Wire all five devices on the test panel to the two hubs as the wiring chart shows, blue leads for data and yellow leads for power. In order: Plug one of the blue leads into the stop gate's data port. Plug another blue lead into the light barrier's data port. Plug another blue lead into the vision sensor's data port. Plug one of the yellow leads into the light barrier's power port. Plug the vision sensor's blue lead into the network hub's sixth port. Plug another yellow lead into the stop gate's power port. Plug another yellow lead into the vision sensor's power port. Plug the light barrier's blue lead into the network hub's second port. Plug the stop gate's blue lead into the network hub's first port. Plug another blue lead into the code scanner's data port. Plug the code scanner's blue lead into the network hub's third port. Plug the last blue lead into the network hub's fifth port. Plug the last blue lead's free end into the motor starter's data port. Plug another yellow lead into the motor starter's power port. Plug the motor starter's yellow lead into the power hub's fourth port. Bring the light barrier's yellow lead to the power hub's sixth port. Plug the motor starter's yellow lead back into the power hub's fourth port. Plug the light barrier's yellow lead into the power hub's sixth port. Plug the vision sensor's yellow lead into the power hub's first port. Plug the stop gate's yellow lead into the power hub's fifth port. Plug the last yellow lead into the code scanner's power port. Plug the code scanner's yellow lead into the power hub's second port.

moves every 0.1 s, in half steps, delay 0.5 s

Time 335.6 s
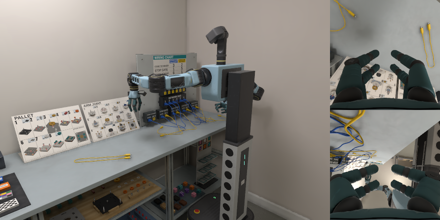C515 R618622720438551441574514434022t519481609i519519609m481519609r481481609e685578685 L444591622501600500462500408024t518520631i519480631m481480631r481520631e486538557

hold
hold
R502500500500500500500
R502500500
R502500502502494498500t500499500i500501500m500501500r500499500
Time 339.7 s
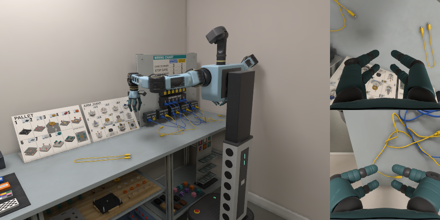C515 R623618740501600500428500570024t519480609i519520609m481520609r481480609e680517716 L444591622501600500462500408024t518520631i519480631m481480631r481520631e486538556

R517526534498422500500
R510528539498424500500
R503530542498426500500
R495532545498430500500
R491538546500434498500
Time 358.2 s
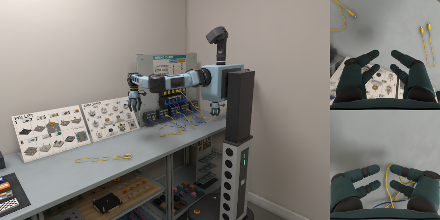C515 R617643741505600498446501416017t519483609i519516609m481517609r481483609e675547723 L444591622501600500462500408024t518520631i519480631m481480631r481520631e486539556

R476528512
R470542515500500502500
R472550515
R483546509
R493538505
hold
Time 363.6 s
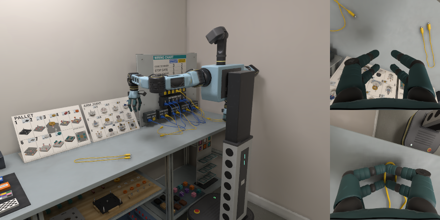C515 R642653730504600498446500416000t519496610i519506610m481508609r481492609e683538716 L444591622501600500462500408024t518520631i519480631m481480631r481520631e486539557

Rt500499497i500497495m500497496r500503496
Rt500491499i500507498m500506499r500494499
Rt500489500i500511500m500509500r500491500
Rt500491501m500509501r500491501
hold
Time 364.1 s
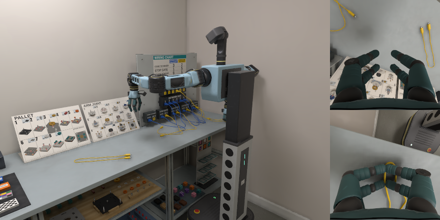C515 R642653730504600498446500416000t519496610i519506610m481508609r481492609e683538716 L444591622501600500462500408024t518520631i519480631m481480631r481520631e486539556

Rt500498500m500502500r500498500
hold
hold
R502498500
R500488500
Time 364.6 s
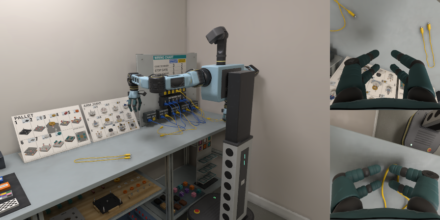C515 R642653730504600498446500416015t519485609i519515609m481516609r481484609e683539716 L444591622501600500462500408024t518520631i519480631m481480631r481520631e486539556

R498470500
R488450504500502500500
R475432510500504500500
R451430522500506502500
R422438535500510502500
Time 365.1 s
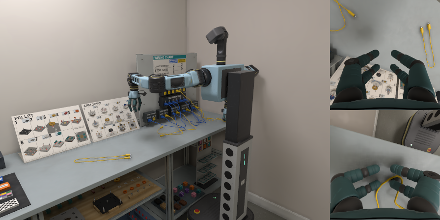C515 R642653730504600498446500416017t519483609i519517609m481517609r481483609e683538716 L444591622501600500462500408024t518520631i519480631m481480631r481520631e486539556

R404454544500512502500
R396472549500514502500
R404490546502512502500
R421506537502510502500
R443522525
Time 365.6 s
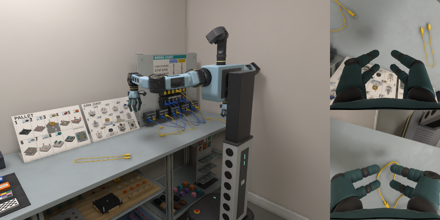C515 R637642732504600498444501417017t519483609i519517609m481517609r481483609e685534715 L444591622501600500462500408024t518520631i519480631m481480631r481520631e486539556

R468534513502504502500
R485532506
R496522501
hold
R502502498500500500500
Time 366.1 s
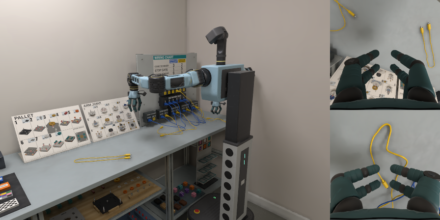C515 R617638742503600498437500422017t519483609i519517609m481517609r481483609e678544721 L444591622501600500462500408024t518520631i519480631m481480631r481520631e486539556

hold
hold
R505494503500492500500
R507490509500484500500
R510492515500474500500
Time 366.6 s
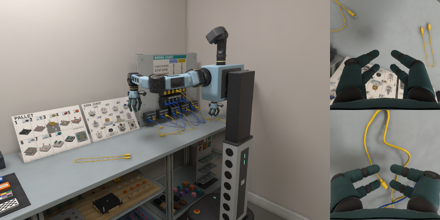C515 R614643743502600499436500423017t519483609i519517609m481517609r481483609e674549723 L444591622501600500462500408024t518520631i519480631m481480631r481520631e486539556

R511496520500466500500
R512500522500460500500
R510500525500458500500
R510500523502460500500
R509500521502464500500
R508504515500470500500
R508508511500476500500
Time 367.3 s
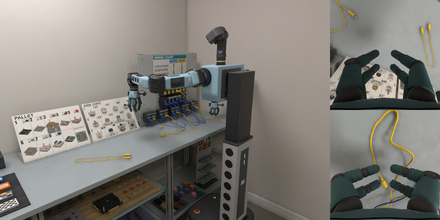C515 R616642745503600499446500416017t519483609i519517609m481517609r481483609e674549723 L444591622501600500462500408024t518520631i519480631m481480631r481520631e486539556

R505508507e493498505
hold
hold
hold
hold
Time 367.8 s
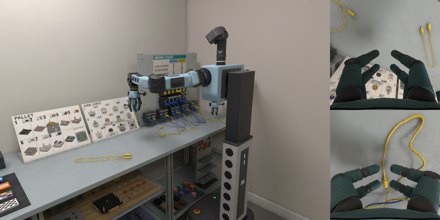C515 R618642750503600500472501404017t519483609i519517609m481517609r481483609e674549723 L444591622501600500462500408024t518520631i519480631m481480631r481520631e486539556

hold
R492514499t500501499i500498499m500498499r500502499
R482532501t500504498i500494497m500494497r500506497
R480544501t500502499i500497499m500498499r500503499
R486546502t500504498i500494497m500494497r500506497
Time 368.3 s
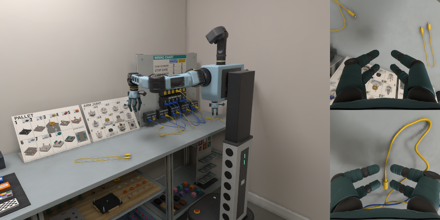C515 R618643752503600500477501403017t519483609i519517609m481517609r481483609e673548724 L444591622501600500462500408024t518520631i519480631m481480631r481520631e486538556

R492538501t500500501i500501501m500501501r500499501
R496530499m500501502r500498502
R500518498i500503502
Rt500499501
hold
Rm500501500
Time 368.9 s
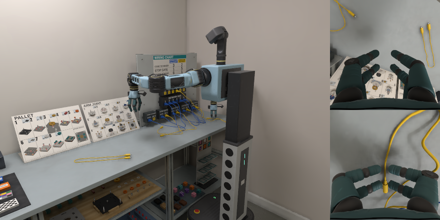C515 R615650752503600499477500403010t519486608i519513607m481513607r481487607e669553725 L444591622501600500462500408024t518520631i519480631m481480631r481520631e486538556

hold
hold
Rt500505500i500495500m500495500r500505500
hold
Rt500505500i500495500m500495500r500505500
Rt500505500i500495500m500495500r500505500
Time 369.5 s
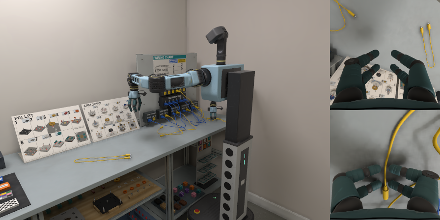C515 R615654752503600500477500403013t519486609i519514609m481515609r481485609e668555725 L444591622501600500462500408024t518520631i519480631m481480631r481520631e486538556

Rt500505500i500495500m500495500r500505500
Rt500505500i500495500m500495500r500505500
R502502498t500505500i500495500m500495500r500506500
Rt500506499i500494499m500498499r500501499
R502502498m500499499
Rt500503497i500496497m500496497r500504497
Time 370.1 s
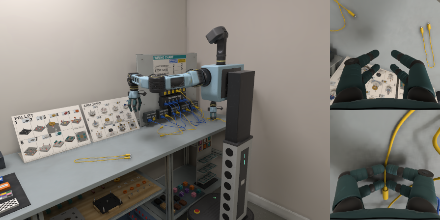C515 R615654752503600500477501403000t519493609i519508609m481509609r481491609e668555725 L444591622501600500462500408024t518520631i519480631m481480631r481520631e486538556

Rt500506494i500492493m500492494r500509494
Rt500508492i500488490m500488491r500513491
hold
Rt500506495i500492494m500492495r500507495
Rt500505496i500493495m500494496r500506496
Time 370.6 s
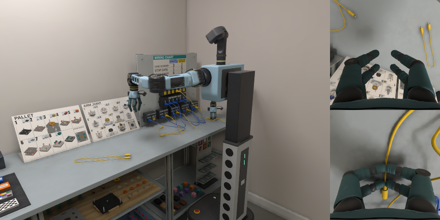C515 R615653752503600500477501403000t519495611i519507611m481507610r481492610e668555725 L444591622501600500462500408024t518520631i519480631m481480631r481520631e486538556

hold
Ri500491494m500492495r500507495
Rt500507495i500490493m500491494r500509494
Rt500505496i500493495m500493496r500506496
hold
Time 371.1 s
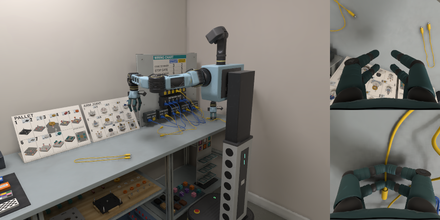C515 R615654752503600500477501403000t519495610i519507610m481506610r481494610e668555725 L444591622501600500462500408024t518520631i519480631m481480631r481520631e486538556

Rt500506496i500492494m500492495r500507495
Rt500507495i500490493m500491494r500509494
Rt500507494i500489492m500490493r500510493
Rt500508494i500488491m500489492r500511492
Rt500507494i500489492m500490493r500509493
Rt500507495i500491493m500491494r500508494
Rt500506496i500492494m500493495r500507495
Rt500506495i500491493m500492494r500508494
Rt500507494i500490492m500491493r500509493
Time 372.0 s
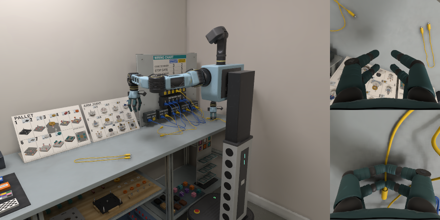C515 R615654752503600500477501403000t519495610i519507610m481506610r481494610e668555725 L444591622501600500462500408024t518520631i519480631m481480631r481520631e486538556

Rt500508494i500488491m500490492r500510492
Rm500489492
Rt500507494i500489492m500490493
Rt500505496i500493495m500494496r500506496
hold
Ri500492494m500493495r500507495
Rt500506495i500491493m500492494r500508494
Rt500507494i500489492m500491493r500509493
Rm500490493r500510493
Rt500507495i500490493m500491494r500509494
